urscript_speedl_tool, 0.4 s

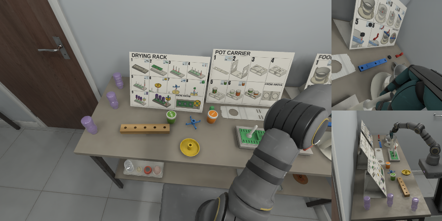R 636 498 376, -2 100 1, 97 1 23, 1, tips 11 29 103, 13 48 105, 6 38 52. Base. Head 5 50. Camera 679, 0 77 64, 100 0 0

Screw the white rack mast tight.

speedl(in_tool([0.002, 0.001, 0.002, -0.02, 0.00, 1.11]), a=5)
rq_move(254)
set_thumb([0.003, 0.001, 0.001])
set_index([0.000, 0.000, 0.000])
set_middle([0.000, 0.000, 0.000])
set_base([0.000, 0.000, 0.000])
set_head([0.00, 0.00])
